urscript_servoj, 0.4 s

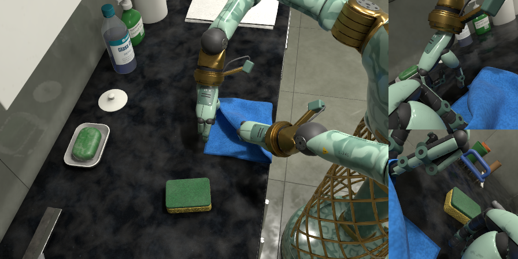R joints 110 81 64 110 -79 -46 -17, 396 -259 50, 2 1 -100, 76 65 2, 25, tips 12 13 105, 12 65 106, 5 36 62. L joints 113 -3 61 93 -85 -16 55, 339 -169 74, -24 -28 -93, -62 78 -8, 1, tips 16 -23 105, 18 -36 103, 6 -38 53. Torso joints 705. Camera 641 166 724, -26 -53 -81, -85 53 -7
servoj([1.9230, 1.4141, 1.1124, 1.9199, -1.3861, -0.7990, -0.2933]) # right
rq_move(176) # right
set_thumb([0.012, 0.013, 0.105]) # right
set_index([0.012, 0.065, 0.106]) # right
set_middle([0.005, 0.036, 0.062]) # right
servoj([1.9751, -0.0584, 1.0605, 1.6152, -1.4833, -0.2788, 0.9568]) # left
rq_move(251) # left
set_thumb([0.016, -0.023, 0.105]) # left
set_index([0.018, -0.036, 0.103]) # left
set_middle([0.006, -0.038, 0.053]) # left
set_torso([0.705])

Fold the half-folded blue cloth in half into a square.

servoj([1.8947, 1.4058, 1.0878, 1.9146, -1.4022, -0.7495, -0.2911]) # right
rq_move(175) # right
set_thumb([0.013, 0.013, 0.105]) # right
set_index([0.012, 0.065, 0.105]) # right
servoj([1.9759, -0.0417, 1.0817, 1.6404, -1.4685, -0.2873, 0.8883]) # left
rq_move(255) # left
set_thumb([0.014, -0.033, 0.102]) # left
set_index([0.016, -0.029, 0.100]) # left
